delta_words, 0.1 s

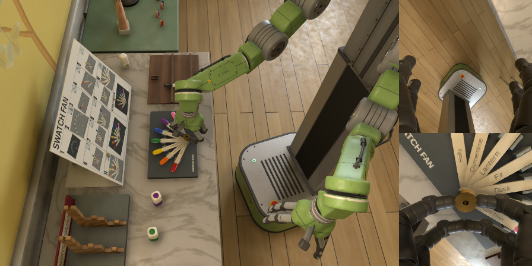R -18 1063 621, 0 100 0, -88 0 48, 20, tips 18 -17 131, 18 19 131, -18 4 131, -18 -7 130. L 256 884 234, -16 99 -4, -83 -12 55, 126, tips 18 74 147, 18 -74 147, -18 -74 147, -18 74 147. Base. Camera 1898, 1 86 51, 100 -2 0

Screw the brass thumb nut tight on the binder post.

R right 5 near 5 cw 21 close 15t500508496i500489495m500490493r500511494 L right 0
